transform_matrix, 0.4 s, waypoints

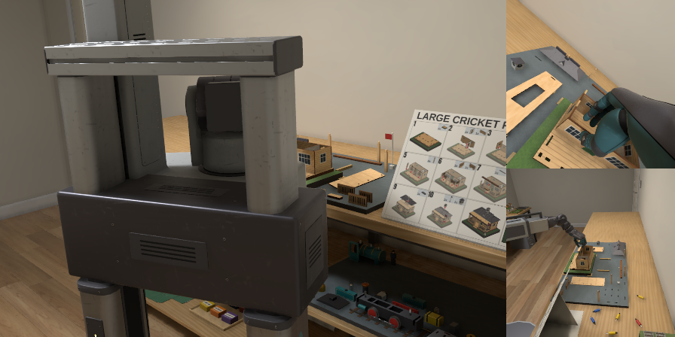R 698 181 132, 2 0 -100, 92 -40 2, 16, tips 15 32 122, 24 64 123, 6 62 123, -8 32 78, -18 32 70. Base. Camera -973 -523 550, 87 41 -27, 42 -91 -5
matrix: 0.396 0.918 0.017 0.698 0.918 -0.396 0.000 0.181 0.007 0.016 -1.000 0.132; gripper: 0.016; thumb: 0.015 0.032 0.122; index: 0.024 0.064 0.123; middle: 0.006 0.062 0.123; ring: -0.008 0.032 0.078; little: -0.018 0.032 0.070
base: 0.000 0.000 0.000

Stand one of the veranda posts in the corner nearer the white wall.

matrix: 0.397 0.918 0.017 0.698 0.918 -0.397 0.000 0.181 0.007 0.016 -1.000 0.132; gripper: 0.064; thumb: 0.015 -0.010 0.122; index: 0.016 0.104 0.119; middle: 0.006 0.038 0.092; ring: -0.009 0.032 0.078; little: -0.018 0.033 0.071
